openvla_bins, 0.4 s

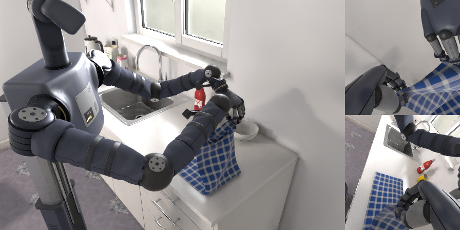R 114 86 1029, 3 85 52, -23 -50 83, 0, tips 16 42 122, 21 57 124, 4 58 124, -12 54 122, -27 56 109. L 248 29 1111, 15 91 38, -61 -22 76, 2, tips 16 -41 122, 21 -58 124, 4 -58 125, -13 -54 121, -28 -57 109. Camera 1789, -3 -85 -52

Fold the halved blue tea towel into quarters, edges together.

106 122 160 128 128 128 1 128 128 128 128 128 128 128 128 128 128 128 128 128 128 128 106 123 161 119 131 122 0 128 128 128 128 128 128 128 128 128 128 128 128 128 128 128
